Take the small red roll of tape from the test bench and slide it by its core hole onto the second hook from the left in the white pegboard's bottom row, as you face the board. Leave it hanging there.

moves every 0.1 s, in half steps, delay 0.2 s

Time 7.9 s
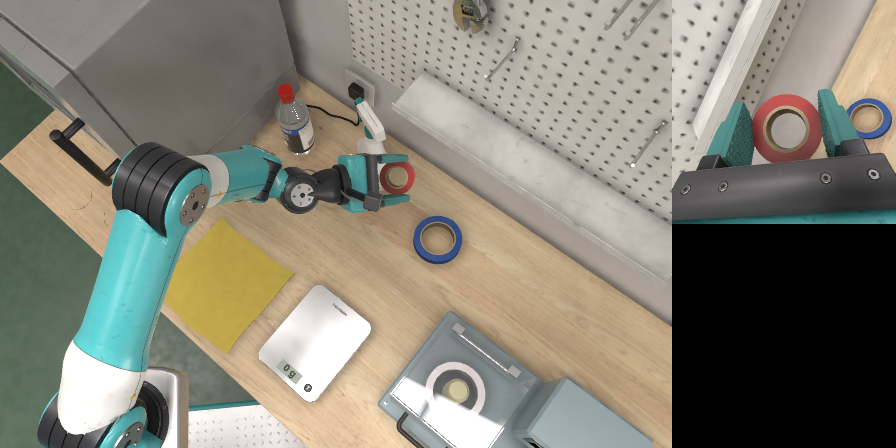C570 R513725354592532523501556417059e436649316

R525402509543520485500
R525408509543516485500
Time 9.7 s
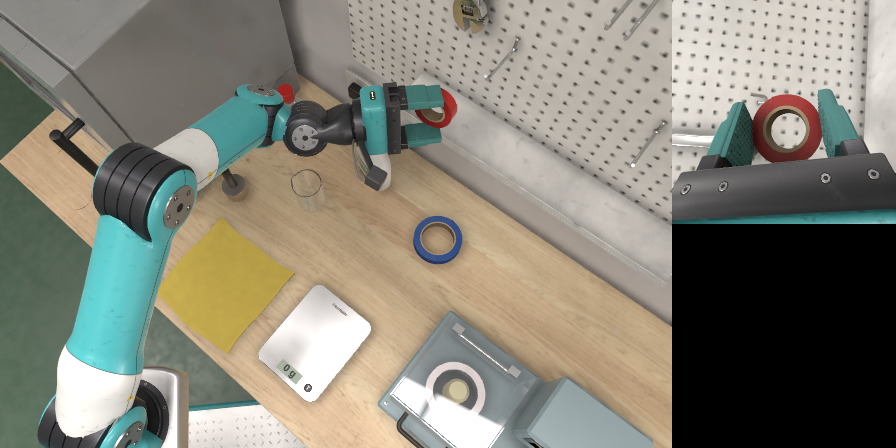C570 R525682358600500507502596470059e434644314

R547456495
R548462503
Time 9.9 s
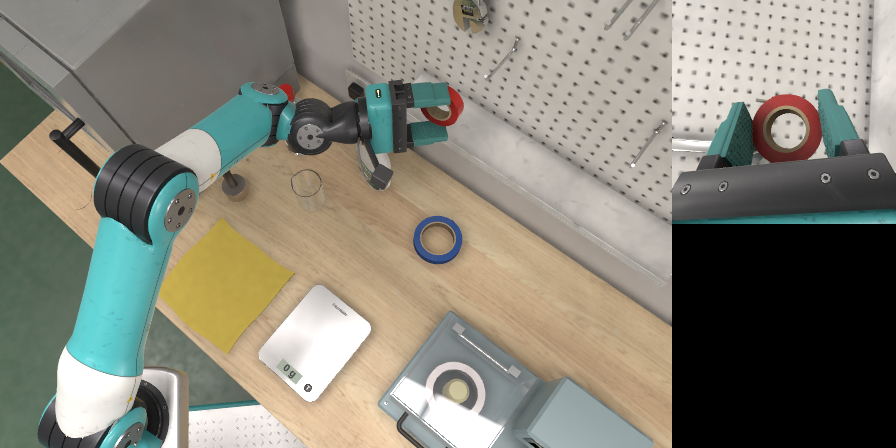C570 R527680358600500507502595470059e435643312

R542476513
R531490518
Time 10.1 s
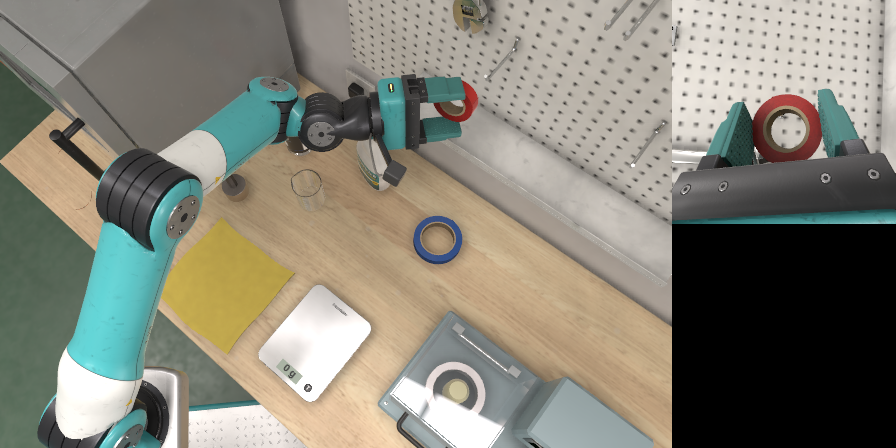C570 R532675357600500507502596470059e437642310

R521500523
R514504522
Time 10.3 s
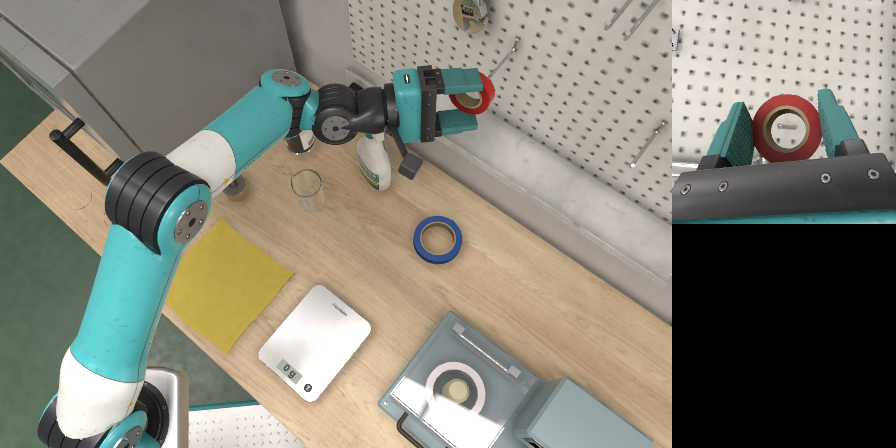C570 R537672358600500507502596471059e440643310

R512508522
R513510520
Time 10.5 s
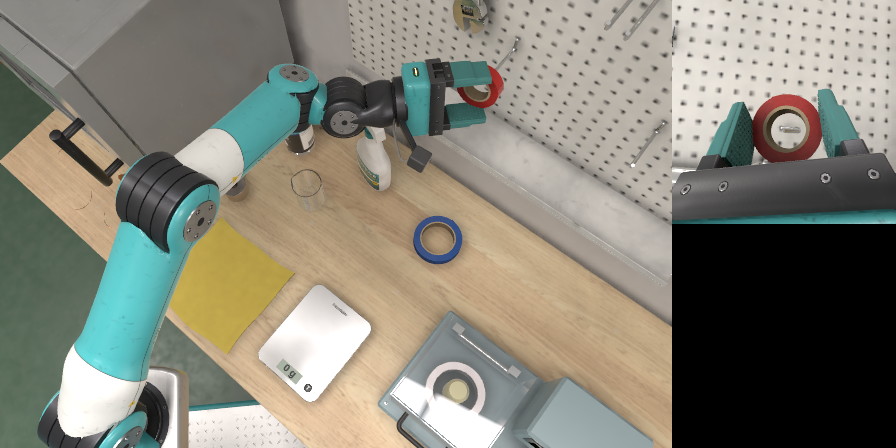C570 R540672360600500507502595470059e441646311

R513510520
R514512519
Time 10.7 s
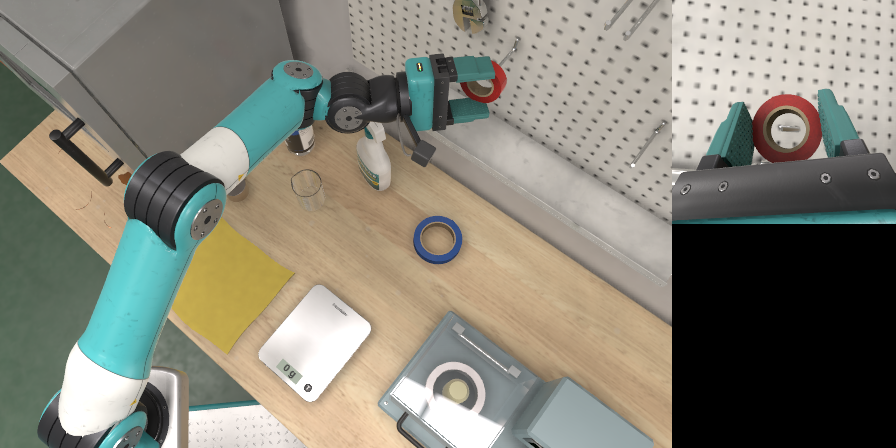C570 R541673363600500507502596470059e442649313

R515514517
R513514516
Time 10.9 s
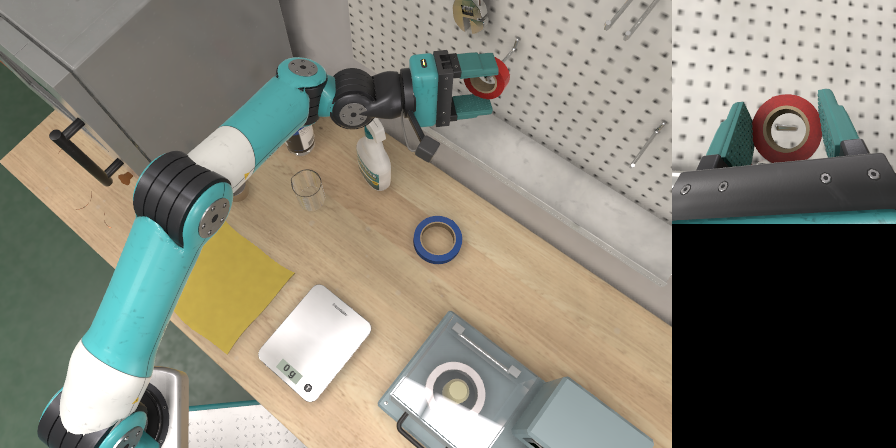C570 R543674365600500507502596470059e443652314

R511516512
R508516510
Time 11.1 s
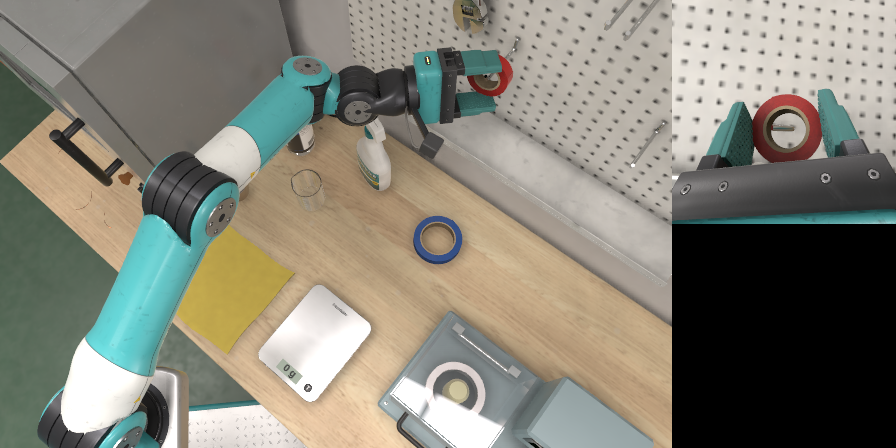C570 R544675367600500507502596470059e444655316

R506512506
R502508504
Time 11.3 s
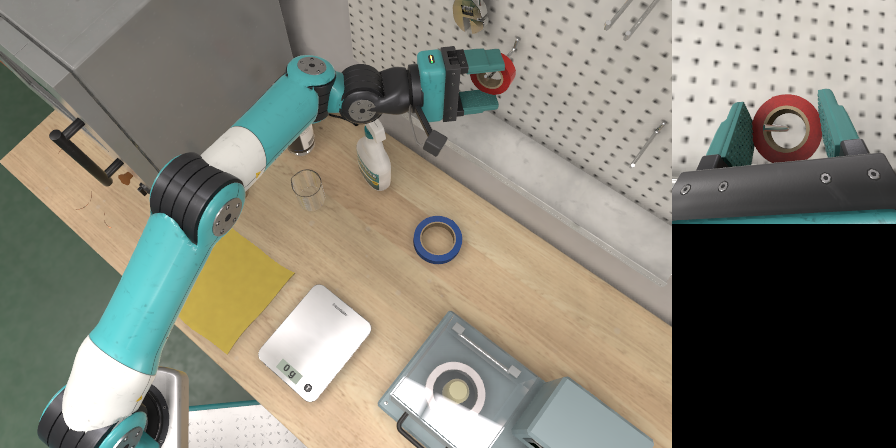C570 R545676368600500507502596470059e445658317

hold
hold
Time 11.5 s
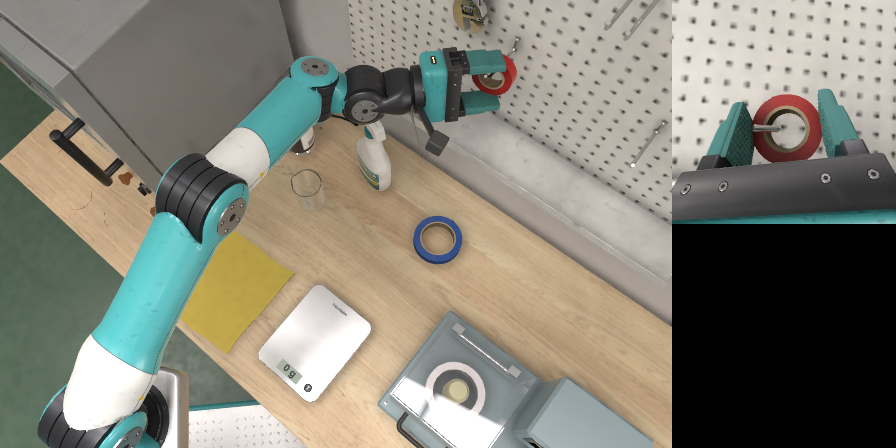C570 R546678369600500507502596470059e446660317

hold
hold
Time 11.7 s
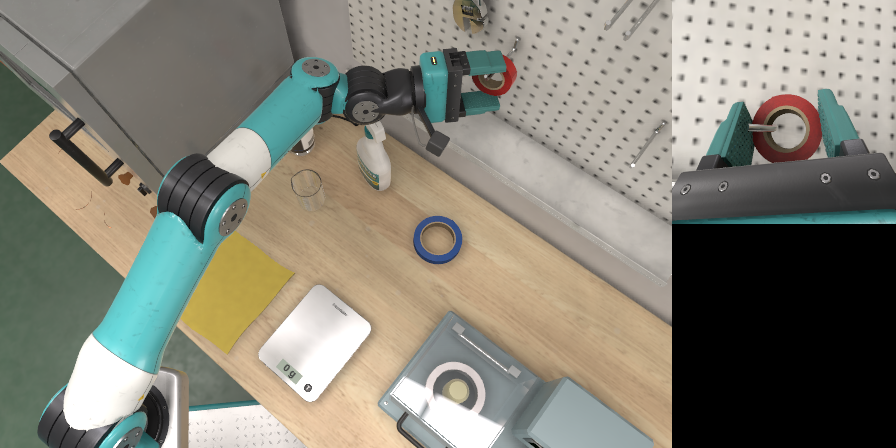C570 R546679369600500508502595470059e446660318

R498498499500500500533
hold
R500500500
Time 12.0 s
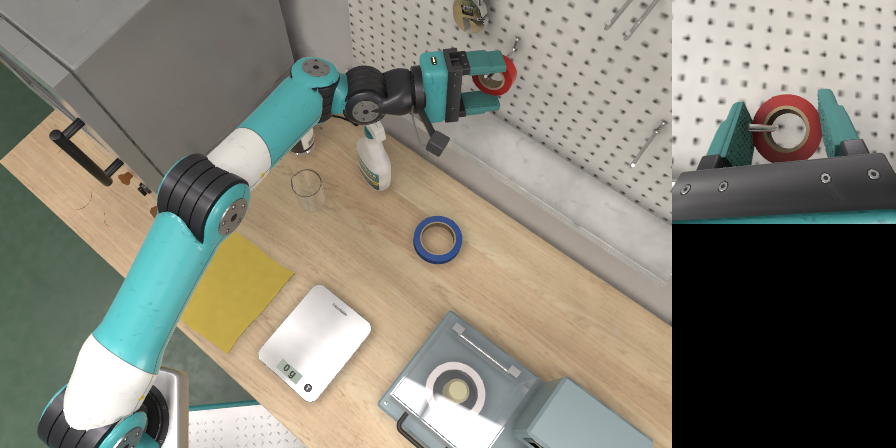C570 R546679369600500508502596470059e446660318

hold
R499500497
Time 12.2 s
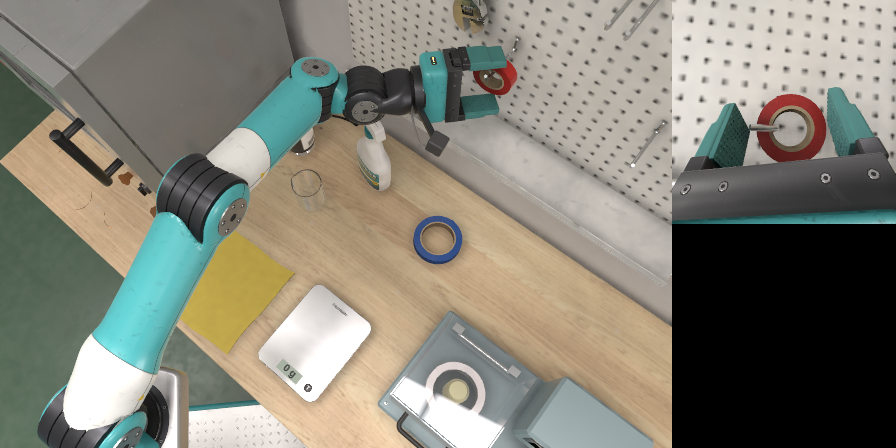C570 R546679369600500508502596470085e446660317

R494498491
R488500485
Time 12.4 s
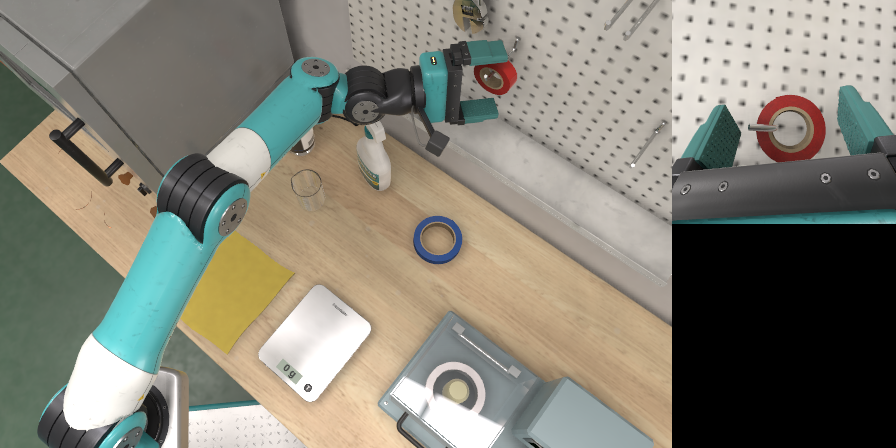C570 R546679369600500508502595470092e446660318

R477502473499500502500
R466504461496500502500
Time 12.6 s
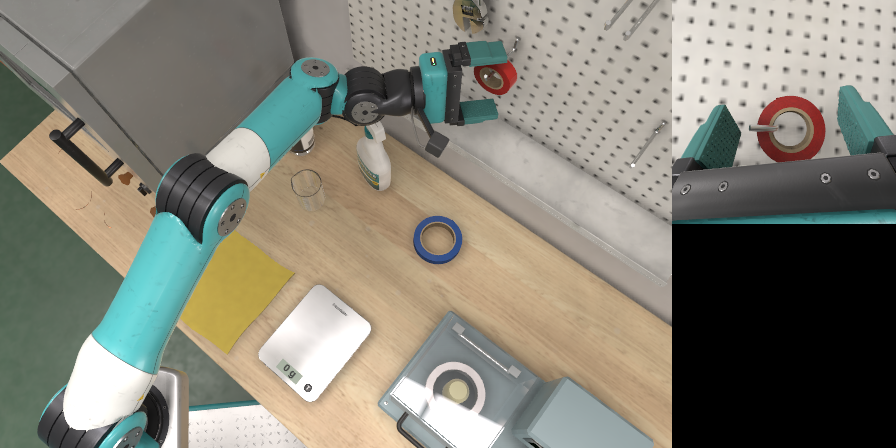C570 R546679368600500508502596471092e446659317

R458506451487500508500
R457512450478498514500
